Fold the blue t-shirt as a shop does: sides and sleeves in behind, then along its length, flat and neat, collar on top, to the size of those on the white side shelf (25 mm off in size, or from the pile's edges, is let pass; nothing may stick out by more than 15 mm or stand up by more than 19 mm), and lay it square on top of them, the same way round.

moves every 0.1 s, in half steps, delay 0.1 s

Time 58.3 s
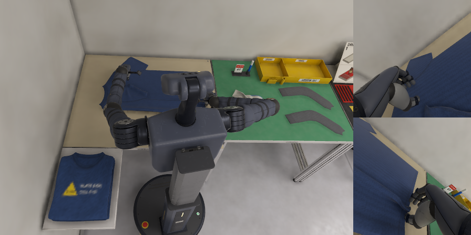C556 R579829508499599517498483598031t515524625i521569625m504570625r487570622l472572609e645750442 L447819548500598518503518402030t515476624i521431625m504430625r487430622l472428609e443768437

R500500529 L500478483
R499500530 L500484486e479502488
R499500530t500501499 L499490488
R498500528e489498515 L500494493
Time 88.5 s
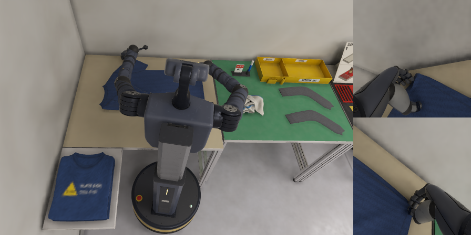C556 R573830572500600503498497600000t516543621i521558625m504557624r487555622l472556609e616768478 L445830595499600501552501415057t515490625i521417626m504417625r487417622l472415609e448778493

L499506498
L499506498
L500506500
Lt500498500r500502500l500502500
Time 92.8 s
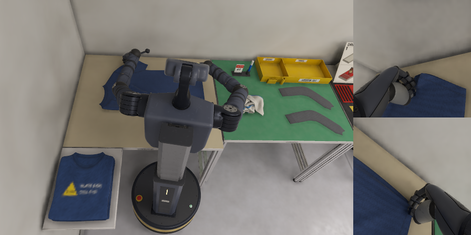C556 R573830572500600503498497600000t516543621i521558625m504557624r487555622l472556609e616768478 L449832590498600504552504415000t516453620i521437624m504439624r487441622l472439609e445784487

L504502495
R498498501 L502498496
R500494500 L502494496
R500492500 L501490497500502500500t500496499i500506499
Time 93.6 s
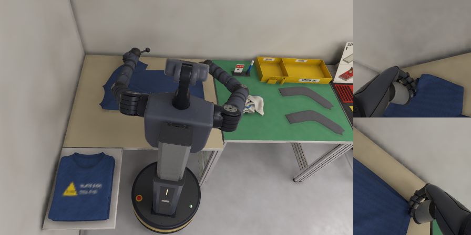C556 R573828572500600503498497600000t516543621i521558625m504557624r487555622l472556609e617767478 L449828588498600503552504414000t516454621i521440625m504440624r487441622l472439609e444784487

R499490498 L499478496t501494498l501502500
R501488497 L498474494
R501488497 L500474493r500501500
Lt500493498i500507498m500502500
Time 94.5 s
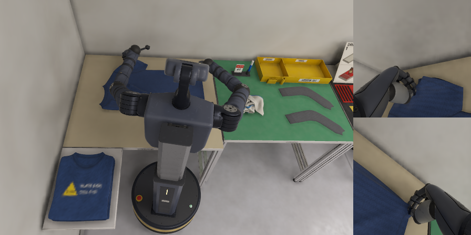C556 R573826571500600503498497600000t516543621i521558625m504557624r487555622l472556609e618766478 L449822587498600503552504414000t516453621i521440625m504443624r487444622l473443609e442784486

hold
Lt501492497
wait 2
R499496496502498499500 L500488493500502500500
R499492491503498498500 L500478486501506502500
R500488490504500499500 L499474484503508501500
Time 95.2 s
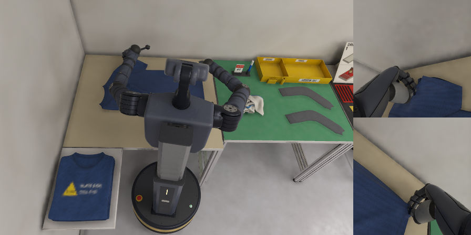C556 R573825571500600504497496600000t516543621i521558625m504557624r487555622l472556609e618766478 L449820586498600503550504414000t516453622i521440625m505442625r487445622l473443609e441784486

R500488490 L499472484503508501500
R500488490503500501500 L500470483503510501500
R502486489504500499500 L501472480501512502500
R501486487506500501500 L500472476502514503500
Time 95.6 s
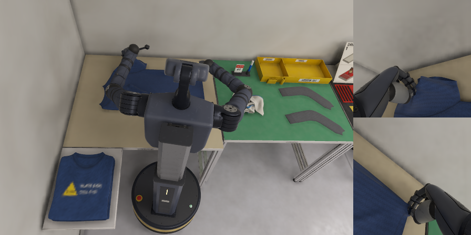C556 R573823569500600507497493600000t516543621i521558625m504557624r487555622l472556609e621766476 L449814582497600506544506410000t516453622i521440625m505442625r487445622l473443609e436785483

R500486486506500501500 L500468471504514502500
R500486483504500499500 L500470468503514501500
R501486480504500499500 L501470466503514501500
R501488480506500501500 L500472461503514501500
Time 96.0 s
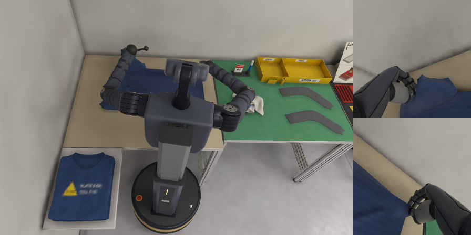C556 R573819565500599511497489599000t516543621i521558625m504557624r487555622l472556609e625766474 L449807576496600509534509406000t516453621i521440625m505443625r487445622l473443609e430785478

R500490478506500501500 L500474458506516501500
R501490477504500499500 L501476456506516501500e456494465
R500490476504500499500e520496486 L500478454503516501500
R500492476506500501500e520498484 L499482450503516501500
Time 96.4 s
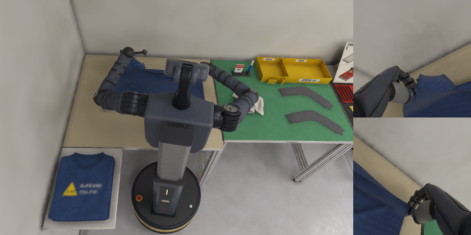C556 R573817561500599515497485599000t516543621i521558625m504557624r487555622l472556609e629766471 L449802567497599513523513404000t516453621i521440625m505443624r487445622l473443609e421785471

R500494476506500501500e517502483 L500486447504516499500
R502498474506500501500e517504483 L500488447504518499500
R501500473507500500500 L500492447504518499500
R502500474506500498500 L500498444504516499500
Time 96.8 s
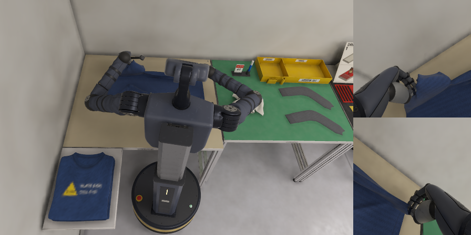C556 R573816555500598520498480598000t516543621i521558625m504557624r487555622l472556609e633766467 L449799555498599517510517402000t516453621i521440625m505443624r487445622l473443609e412783460

R500500476504500499500 L500502444504516499500
R502504474506500501500 L501506446503518501500
R501506473506500501500 L500510447503518501500
R500506476507500500500 L498514448504516499500
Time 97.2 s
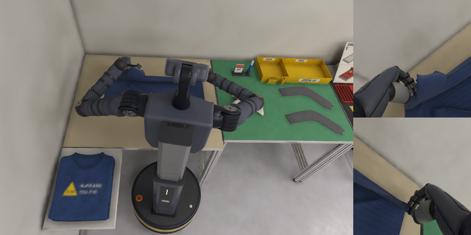C556 R574816550500597525497475597000t516543621i521558625m504557624r487555622l472556609e636768463 L450799543500598520497520402000t517453621i521440625m505443624r487445622l473443609e403779448

R501508477 L500516451504516499500
R500510478504500499500 L500520454504516499500
R501512480506500501500 L499522457504516499500
R501512480506500501500 L499524460504516499500
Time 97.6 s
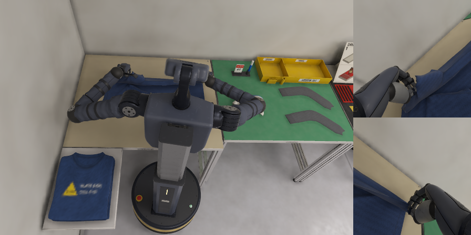C556 R574818545500596529497471596000t516543621i521558625m504557624r487555622l472556609e639771459 L450803532504597524485524404000t517453621i521440625m505443624r487445622l473443609e397774434

R500514483506500501500 L500526461504514499500
R500514486504500499500 L499528467502514499500
R501514487504500499500 L500528471502514499500
R501514487504500499500 L499528474503512498500
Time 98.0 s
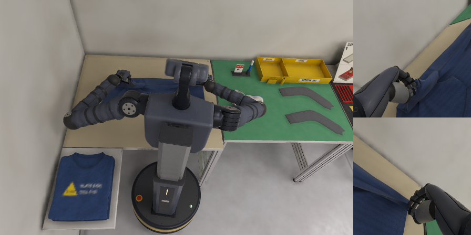C556 R574821541500595533498467594000t516543621i521558625m504557624r487555622l472556609e640774455 L450809524507596526474527407000t517453621i521440625m505443624r487445622l473443609e396772423

R499514488504500499500 L500528476503512498500
R500512490506498501500 L499528481503510501500
R500512493 L499526484503510501500
R501510494503500501500 L500524486502510499500
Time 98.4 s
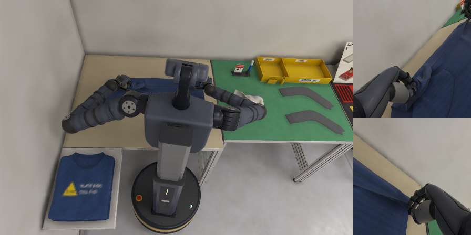C556 R574824539499593536497464593000t516543621i521558625m504557624r487555622l472556609e640776452 L450815520510595528466530411000t517453621i521440625m505443624r487445622l473443609e396770417

R499510496e501502497 L499520491502508499500
R501506497502500499500 L498512494
hold
hold
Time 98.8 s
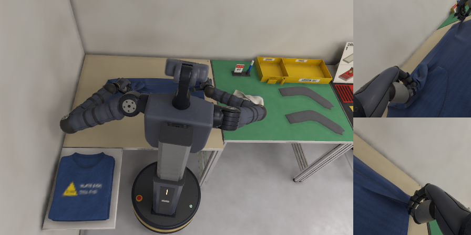C556 R574826538500593537497463593000t516543621i521558625m504557624r487555622l472556609e640777451 L449819518512595528462531413000t517453621i521440625m505443624r487445622l473443609e395768415

hold
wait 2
R499502496501502502500 L501502497502502499500
R500502493 L502506492503502498500
R500502490503500501500 L499508488503502498500
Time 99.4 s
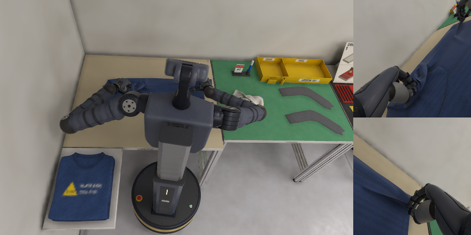C556 R574826538499593538498462593000t516543621i521558625m504557624r487555622l472556609e640777451 L450819517513595529462532413000t517453621i521439625m505443624r487445622l473443609e395768414

R501500487504500499500 L500508486502504499500
R501502487504500499500 L499510484502504499500
R501504487503500501500 L499512484504502499500
R500502486504500502500 L499512484504502499500
